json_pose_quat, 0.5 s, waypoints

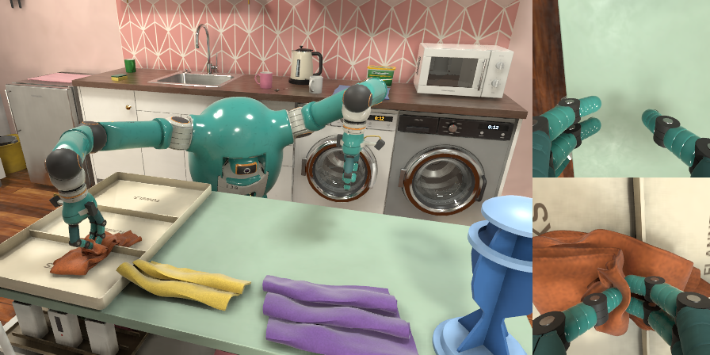R 565 -478 842, -12 7 -99, -84 52 14, 0, tips 0 -8 142, 12 10 145, -12 9 145. L 577 218 954, -3 1 -100, 86 -50 -3, 38, tips 0 28 145, 12 -27 147, -12 -27 147. Base. Camera 1489 -248 1408, -89 22 -41, 24 97 1
{"right": {"position": [0.565, -0.478, 0.842], "rotation": [0.037, 0.486, -0.871, -0.060], "gripper": 0.000, "thumb": [0.000, -0.008, 0.142], "index": [0.012, 0.010, 0.145], "middle": [-0.012, 0.009, 0.145]}, "left": {"position": [0.577, 0.218, 0.954], "rotation": [0.011, -0.866, -0.499, 0.011], "gripper": 0.038, "thumb": [0.000, 0.028, 0.145], "index": [0.012, -0.027, 0.147], "middle": [-0.012, -0.027, 0.147]}, "base": [0.000, 0.000, 0.000]}

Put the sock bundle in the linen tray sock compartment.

{"right": {"position": [0.574, -0.484, 0.869], "rotation": [0.014, 0.488, -0.873, -0.022], "thumb": [0.000, 0.009, 0.133], "index": [0.012, -0.005, 0.138], "middle": [-0.012, -0.007, 0.138]}}
